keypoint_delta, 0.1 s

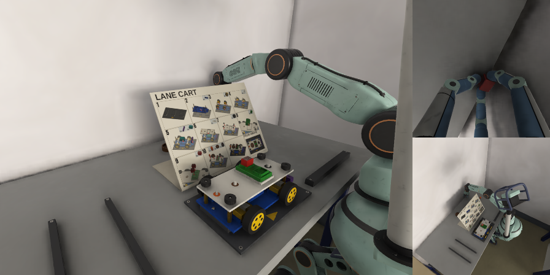R 50 343 1070, -12 98 15, -50 -19 84, 19, tips 0 -10 147, 19 10 148, -19 10 148. Base. Camera 360, 0 37 93, 100 0 0

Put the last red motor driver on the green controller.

R508495490493497513508503488t500499500i491500497m509500497 B500500500
